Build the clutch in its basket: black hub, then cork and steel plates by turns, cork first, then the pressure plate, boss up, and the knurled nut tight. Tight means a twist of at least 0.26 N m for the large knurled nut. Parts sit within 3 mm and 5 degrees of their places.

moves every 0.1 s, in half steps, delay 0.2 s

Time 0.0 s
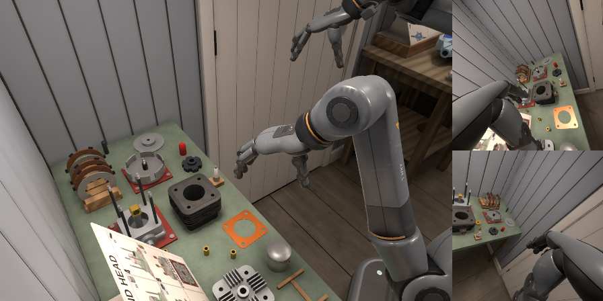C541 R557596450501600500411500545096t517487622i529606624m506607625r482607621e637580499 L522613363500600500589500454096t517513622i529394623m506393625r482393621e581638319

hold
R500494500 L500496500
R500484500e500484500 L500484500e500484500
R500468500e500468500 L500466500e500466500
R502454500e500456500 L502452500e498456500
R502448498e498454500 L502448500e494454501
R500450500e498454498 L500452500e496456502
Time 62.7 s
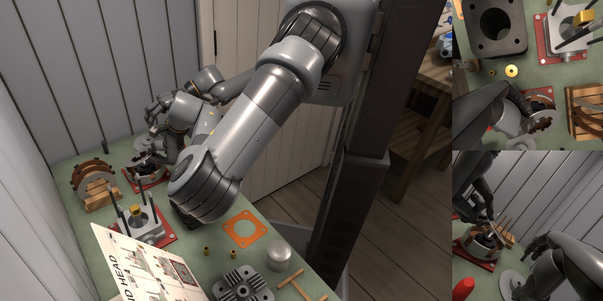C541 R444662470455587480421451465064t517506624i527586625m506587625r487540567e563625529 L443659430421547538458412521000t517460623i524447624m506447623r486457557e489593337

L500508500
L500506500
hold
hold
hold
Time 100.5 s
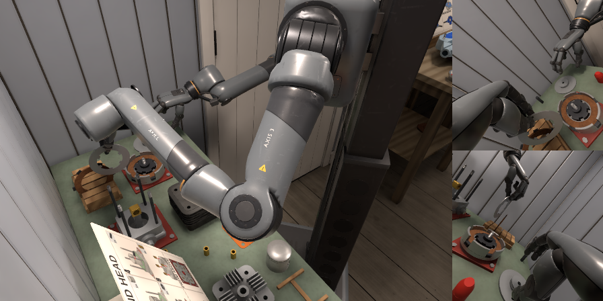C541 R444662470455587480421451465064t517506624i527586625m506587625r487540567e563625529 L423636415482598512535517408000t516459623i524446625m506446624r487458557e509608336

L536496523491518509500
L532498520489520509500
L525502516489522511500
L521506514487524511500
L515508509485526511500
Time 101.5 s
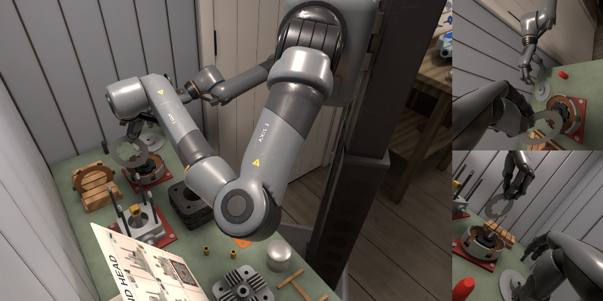C541 R444662470455587480421451465064t517506624i527586625m506587625r487540567e563625529 L435638423464593500492497400000t516459623i524446625m506446624r487458557e505603334

L508512505483530515500
L508510505485530513500
L508510503485528513500
L508512503483528513500
L508512503483528513500
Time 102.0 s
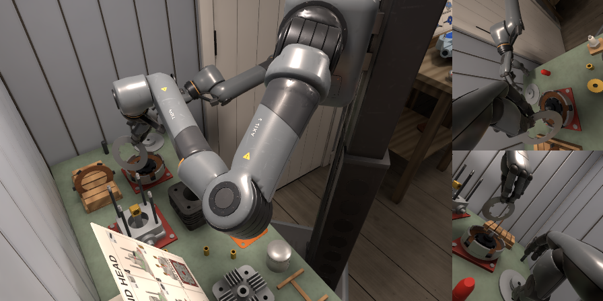C541 R444662470455587480421451465064t517506624i527586625m506587625r487540567e563625529 L436641424452588498467480408000t516459623i524446625m506446624r487458557e501600333

L506512504485528515500
L508512503485528515500
L508512503483528515500
L508512501483528513500
L508512501483528513500
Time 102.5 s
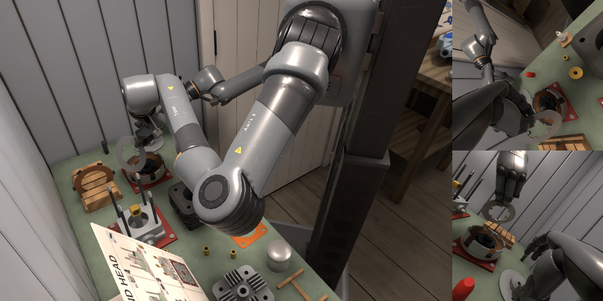C541 R444662470455587480421451465064t517506624i527586625m506587625r487540567e563625529 L438644425441580500450463422000t516459623i524446625m506446624r487458556e498598334

L508512503485528513500
L508514503485528513500
L508512501483530515500
L508512503483530515500
L508512503485528513500
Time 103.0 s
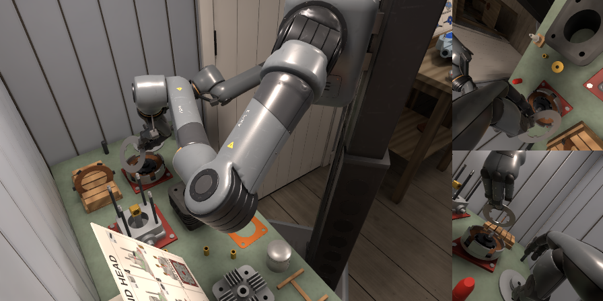C541 R444662470455587480421451465064t517506624i527586625m506587625r487540567e563625529 L439648426430571506437443446000t516459623i524446625m506447624r487458557e495596335

L508512503485528513500
L508512501483528513500
L506512502483528515500
L506512502485528515500t505474488i499516493r500499500
L506512502485528513500e500504502
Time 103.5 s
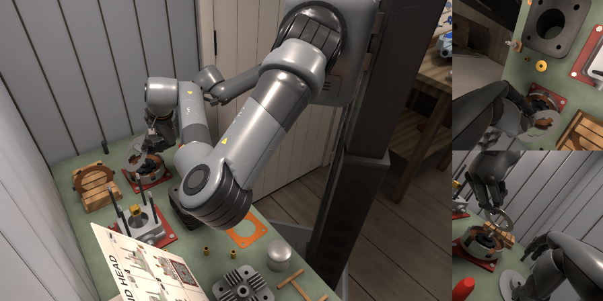C541 R444662470455587480421451465064t517506624i527586625m506587625r487540567e563625529 L441651427424563515435428474000t516459623i524446625m506447624r487458556e493595336

L506512502485528513500
L508512501483528515500
L506512502483528515500
L506512502485528513500
L506512500487524511500
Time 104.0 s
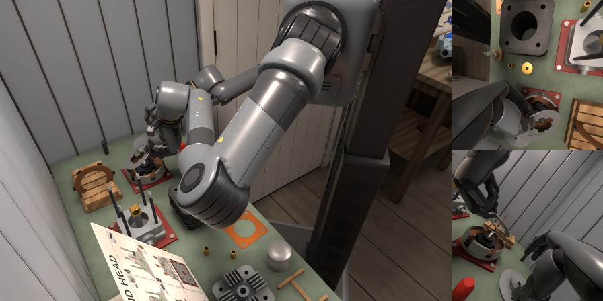C541 R444662470455587480421451465064t517506624i527586625m506587625r487540567e563625529 L443654428422556527442418502000t516459623i524447625m506447624r486457556e492596336

L504508500489520511500
L502506500491516509500
L502504500494510506500
L502502500
L502500500500502500500
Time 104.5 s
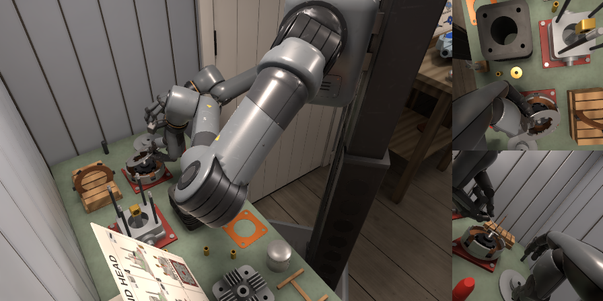C541 R444662470455587480421451465064t517506624i527586625m506587625r487540567e563625529 L444656429423552536452415521000t516459623i524447625m506447624r486457556e492595337

hold
hold
L498500502498500500500
hold
L496498502496498498500
